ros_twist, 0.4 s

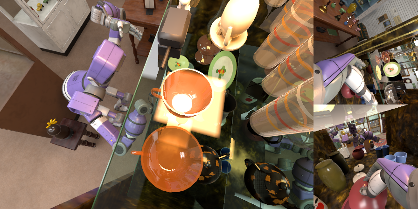R 622 -31 865, 32 67 -67, 90 -43 0, 10, tips 15 27 124, 16 59 125, 7 45 63, -10 43 56. L 316 199 1141, 72 -69 0, -63 -66 41, 96, tips 15 12 123, 21 -106 124, 4 -106 125, -13 -107 122. Camera 624 -358 1726, -11 34 -93, 96 27 -2

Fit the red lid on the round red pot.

right_twist: {linear: {x: -0.004, y: 0.007, z: -0.002}, angular: {x: 0.00, y: 0.00, z: 0.01}}
right_gripper: {position: 0.000}
right_thumb: {thumb_x: 0.000, thumb_y: 0.000, thumb_z: 0.000}
right_index: {index_x: 0.000, index_y: 0.000, index_z: 0.000}
right_middle: {middle_x: 0.000, middle_y: 0.000, middle_z: 0.000}
right_ring: {ring_x: 0.000, ring_y: 0.000, ring_z: 0.000}
left_twist: {linear: {x: 0.000, y: 0.000, z: 0.000}, angular: {x: 0.00, y: 0.00, z: 0.00}}
left_gripper: {position: 0.096}
left_thumb: {thumb_x: 0.000, thumb_y: 0.000, thumb_z: 0.000}
left_index: {index_x: 0.000, index_y: 0.000, index_z: 0.000}
left_middle: {middle_x: 0.000, middle_y: 0.000, middle_z: 0.000}
left_ring: {ring_x: 0.000, ring_y: 0.000, ring_z: 0.000}
